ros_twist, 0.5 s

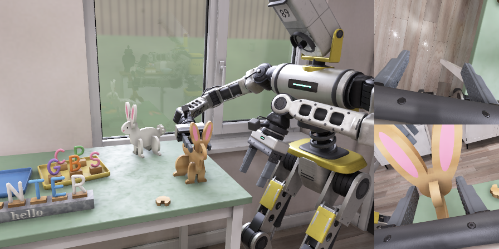R 426 -143 906, 20 94 -29, 98 -21 -1, 58. L 421 114 909, 38 -9 -92, -21 -98 1, 80. Base. Camera 967 653 1267, -50 -82 -28, -86 52 2

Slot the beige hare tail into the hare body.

right_twist: {linear: {x: 0.010, y: -0.065, z: 0.015}, angular: {x: -0.04, y: 0.05, z: 0.02}}
right_gripper: {position: 0.058}
left_twist: {linear: {x: 0.000, y: 0.000, z: 0.000}, angular: {x: 0.00, y: 0.00, z: 0.00}}
left_gripper: {position: 0.080}
cmd_vel: {linear: {x: 0.000, y: 0.000}, angular: {z: 0.000}}
